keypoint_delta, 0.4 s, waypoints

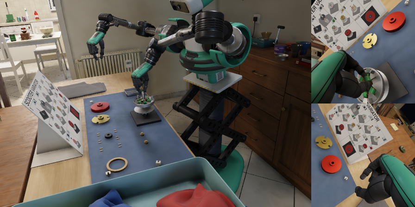R -336 309 1305, 0 100 0, -60 0 -80, 9, tips 15 30 124, 15 64 126, 6 44 75, -10 40 66, -21 39 60. L -93 423 1058, 8 100 -5, 95 -6 30, 2, tips 15 -35 124, 16 -58 126, 7 -45 63, -10 -43 56, -22 -42 51. Base. Camera 572, -3 43 90, 100 6 0

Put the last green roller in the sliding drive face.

R500500500t500500500i500500500m500500500r500500500l500500500 L499524498496500500505499502t501490497i502510497m500500500r500500500l500500500 B500500500
